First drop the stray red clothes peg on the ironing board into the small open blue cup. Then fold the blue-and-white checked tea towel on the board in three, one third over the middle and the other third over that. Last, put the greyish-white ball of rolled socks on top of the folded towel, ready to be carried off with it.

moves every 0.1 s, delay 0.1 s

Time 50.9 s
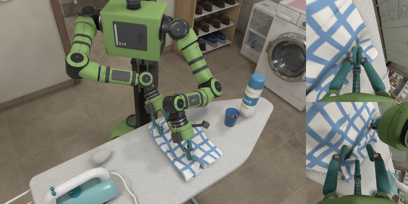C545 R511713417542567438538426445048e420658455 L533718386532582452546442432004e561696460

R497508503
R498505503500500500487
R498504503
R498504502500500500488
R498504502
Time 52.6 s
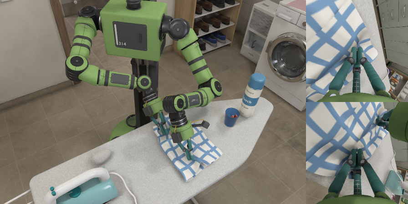C545 R509718418542566438537425445005e418661456 L533718386532582452546442432004e561696460

R479479485 L485485488508500506500
R472480479498500498500 L480485485507500505500
R466486475 L477489483505500503500
R463493473 L474494482
R463502474 L475500483
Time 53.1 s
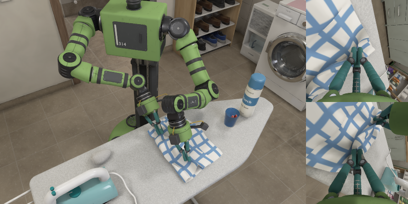C545 R502712413543565437536424447004e411656456 L528714382527587459549451428004e555693453

R466508475 L476504483
R470514478 L479507485
R475516482 L482508487
R483514488 L488507492
R490509493 L493505495
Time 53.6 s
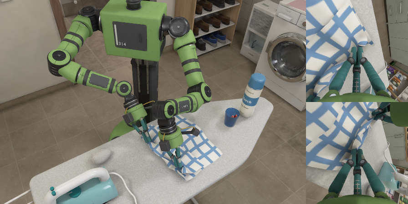C545 R490714404543564437536423447004e401656458 L519714376527588460549452428004e546692448

hold
hold
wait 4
L499502499
hold
hold
